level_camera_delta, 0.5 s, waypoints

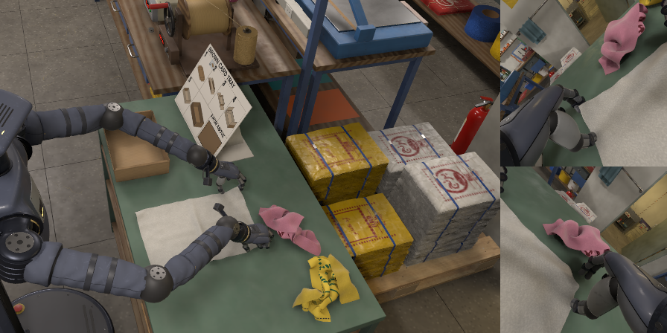R 176 1407 1003, 13 99 5, 86 -14 48, 45, tips 15 16 124, 24 77 125, 6 77 125, -10 40 66, -21 39 60. L 85 1408 1243, 13 99 5, -97 14 -22, 46, tips 15 -16 125, 23 -77 125, 6 -77 125, -10 -40 66, -22 -39 60. Base. Camera 2270, 8 72 69, 99 -11 0

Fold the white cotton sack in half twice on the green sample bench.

R502469492518497497504t500498500i500503500m500503500r500500500l500500500 L521476510500501492499t500500500i500500500m500500500r500500500l500500500 B500500500
